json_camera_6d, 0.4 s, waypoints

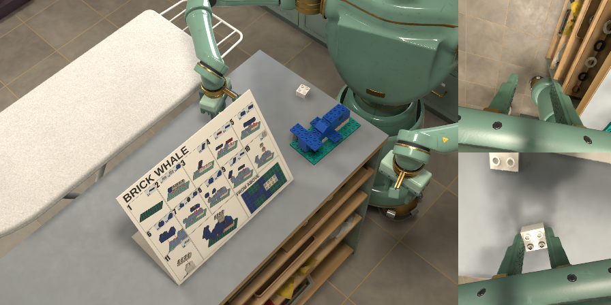R -28 -107 1654, 9 55 83, -41 78 -47, 30. L 423 100 1410, 9 54 83, -73 -53 43, 48. Base. Camera 2179, -8 -55 -83
{"right": {"position": [-0.028, -0.107, 1.654], "rotation": [0.909, 0.298, -0.291, -0.407, 0.783, -0.470], "gripper": 0.030}, "left": {"position": [0.423, 0.100, 1.410], "rotation": [-0.673, 0.651, -0.351, -0.734, -0.529, 0.425], "gripper": 0.048}, "base": [0.000, 0.000, 0.000]}

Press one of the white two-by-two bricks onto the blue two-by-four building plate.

{"right": {"position": [-0.005, -0.128, 1.632], "rotation": [0.942, 0.227, -0.248, -0.324, 0.807, -0.493], "gripper": 0.020}, "left": {"position": [0.423, 0.100, 1.410], "rotation": [-0.673, 0.651, -0.351, -0.734, -0.529, 0.425], "gripper": 0.048}, "base": [0.000, 0.000, 0.000]}
